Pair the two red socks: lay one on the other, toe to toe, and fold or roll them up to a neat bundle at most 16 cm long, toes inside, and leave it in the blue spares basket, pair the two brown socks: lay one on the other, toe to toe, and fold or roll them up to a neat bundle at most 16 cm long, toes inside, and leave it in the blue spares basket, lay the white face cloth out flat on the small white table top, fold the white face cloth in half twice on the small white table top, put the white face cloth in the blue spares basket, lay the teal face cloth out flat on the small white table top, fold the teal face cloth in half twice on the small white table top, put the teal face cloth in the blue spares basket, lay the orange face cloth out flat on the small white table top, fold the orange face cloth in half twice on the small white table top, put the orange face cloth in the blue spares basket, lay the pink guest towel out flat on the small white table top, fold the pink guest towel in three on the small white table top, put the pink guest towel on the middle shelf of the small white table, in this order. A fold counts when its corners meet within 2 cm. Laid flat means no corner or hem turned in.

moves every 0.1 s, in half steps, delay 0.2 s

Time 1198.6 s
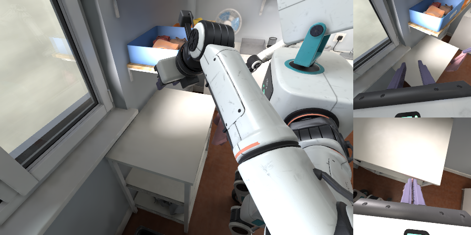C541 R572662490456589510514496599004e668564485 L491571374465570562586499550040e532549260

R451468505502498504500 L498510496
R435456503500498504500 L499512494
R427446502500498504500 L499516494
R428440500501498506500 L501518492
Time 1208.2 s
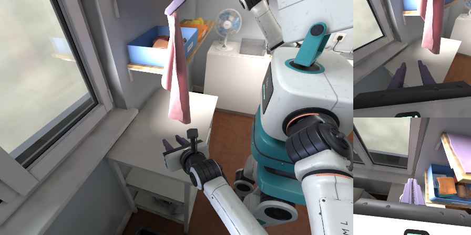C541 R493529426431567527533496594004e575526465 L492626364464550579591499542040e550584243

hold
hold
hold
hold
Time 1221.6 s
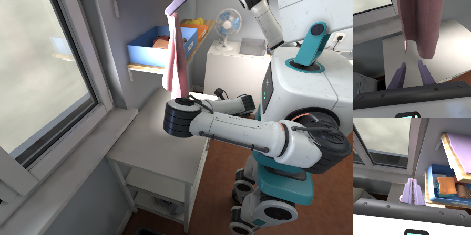C541 R493529426431567527533496594004e575526465 L516642402439571535549500587040e502572334

hold
hold
hold
hold
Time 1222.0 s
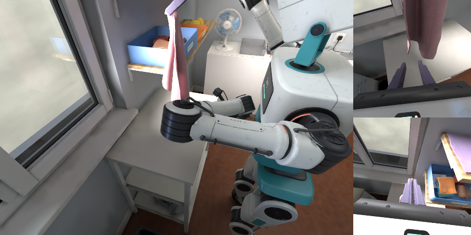C541 R493529426431567527533496594004e575526465 L515640400440572536551499586038e501570328

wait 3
L492498503
L481494506500500500503
L473492507
L469492509500500500496
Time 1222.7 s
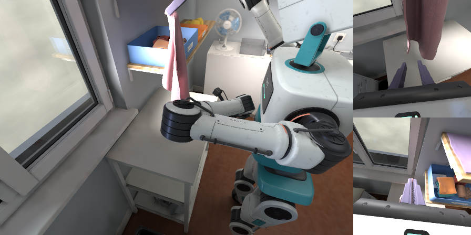C541 R493529426431567527533496594004e575526465 L515640400440572536551500586037e501570328

L467494511
L464496512500500500491
L464498512
L468498515500500502493e501492494
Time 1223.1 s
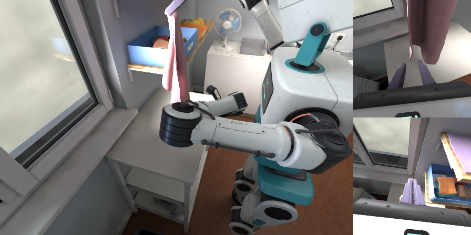C541 R493529426431567527533496594004e575526465 L508639402440572535551500586040e501568323

L476498514
L485498510
L491500505
L498500502
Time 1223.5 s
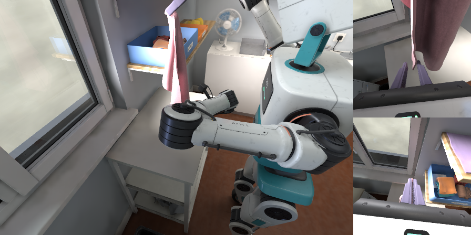C541 R493529426431567527533496594004e575526465 L501638405440572535551500586030e501567322

hold
hold
hold
L500500500500500500470
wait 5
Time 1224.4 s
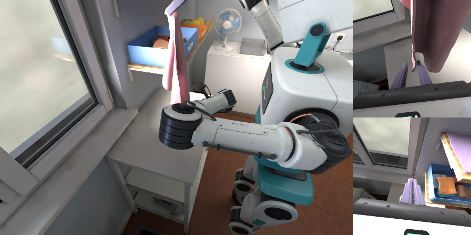C541 R493529426431567527533496594004e575526465 L500638406440572535551500586025e501567322

hold
hold
hold
hold
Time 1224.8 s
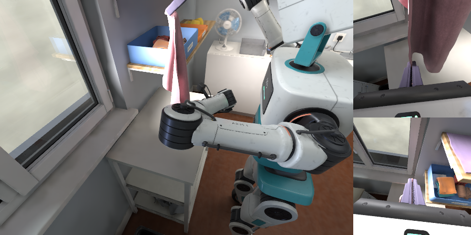C541 R493529426431567527533496594004e575526465 L500638406440572535551500586003e501567322

hold
hold
hold
hold
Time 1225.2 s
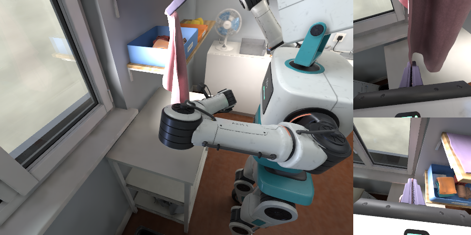C541 R493529426431567527533496594004e575526465 L500638406440572535551500586003e501567322

hold
hold
R505506507500496500500 L499490488500508500500
R510512515500492498500 L495480475500514498500
R518520524498486498500 L494470465498520498500
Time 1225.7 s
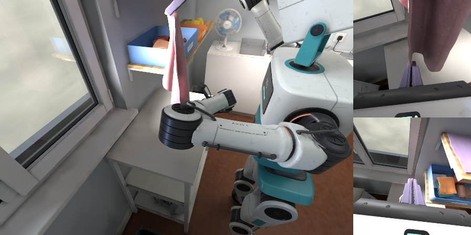C541 R493529426431567527533496594004e575526465 L500638406440572535551500586003e501567322

R521528528498482496500 L495462457498526498500
R525532529500480496500 L495458455496530496500e531468379
R529534527500480496500 L495458453496530496500e543470380
R531534527501476494500 L495460455496530496500
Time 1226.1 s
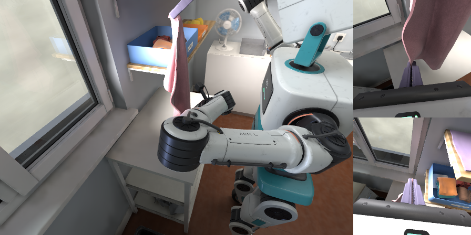C541 R496533431429568519523496597004e578531475 L499632399446573543563500578003e502563303

R533536526501474494500 L495462457494532495500
R534536522503472494500 L495462457490534495500
R536538520507470495500 L497464457488532495500
R536540520509468495500 L498464460488532495500
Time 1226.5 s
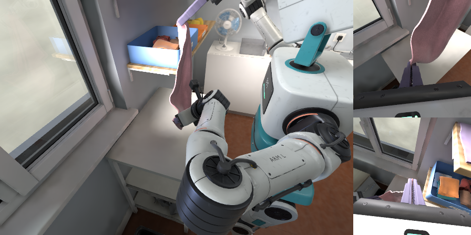C541 R503541437429570507505495600004e585540487 L498623389460576552579500561003e513559278

R536542522509468495500 L500462460488532495500
R536542520509466495500 L502462462487532495500
R538544520510466497500 L506462466485532494500
R538546520510468497500 L507462471483530494500
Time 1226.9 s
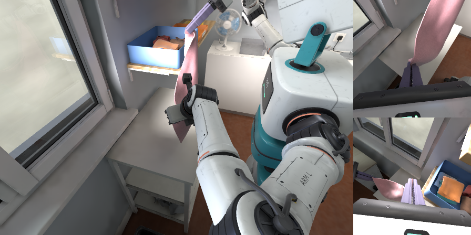C541 R511550441431572495482490598004e593550497 L498615379476581553591501541003e522559265

R536546520510468497500 L507462477484530496500
R534546520510466499500 L506462479484530498500
R534548520510466499500 L510464479482530498500e491472523
R534546520508466501500 L512462481480530498500
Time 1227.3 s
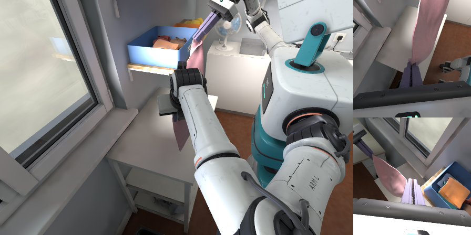C541 R519560445434574484458483589004e603561503 L499606373490587548598501519003e523557265

R534546520508466501500 L514462481480528500500
R532548520510468501500 L516462484480526502500
R532546518510468503500 L516464486482526502500
R529538513508472503500 L511472489486522502500
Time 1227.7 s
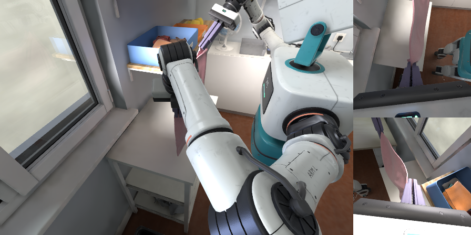C541 R527570449440575472437477574004e615570506 L501597368500593536600501496003e521551270

R521526510506480501500 L509482493488514501500
R510514505504490500500 L504490496
L500498500498502500500
L500500500
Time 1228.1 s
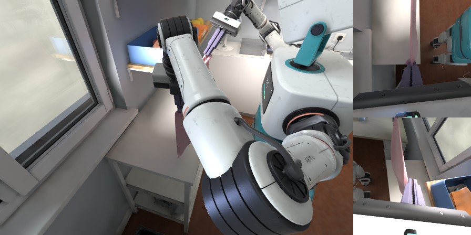C541 R533578452444575465424471559004e625575506 L504591365504597525598501481003e519546276

hold
R500500500
hold
hold
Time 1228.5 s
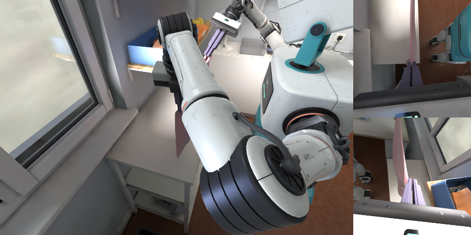C541 R533579452445575465424471558004e625575506 L504591365504597524598501480003e519546277

hold
hold
hold
hold
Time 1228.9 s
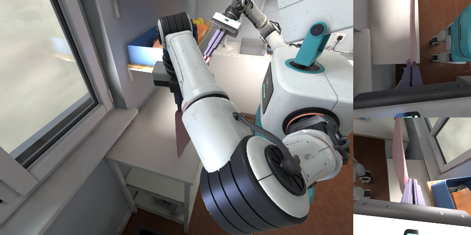C541 R533579452445575465424471558004e625575506 L504591365504597524598501480003e519546277

hold
hold
hold
hold
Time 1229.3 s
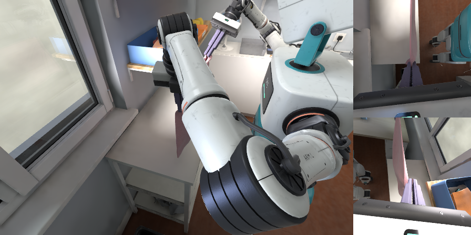C541 R533579452445575465424471558004e625575506 L504591365504597524598501480003e519546277

hold
hold
hold
hold
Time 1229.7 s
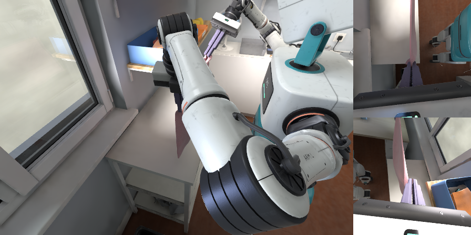C541 R533579452445575465424471558004e625575506 L504591365504597524598501480003e519546277

hold
hold
hold
hold
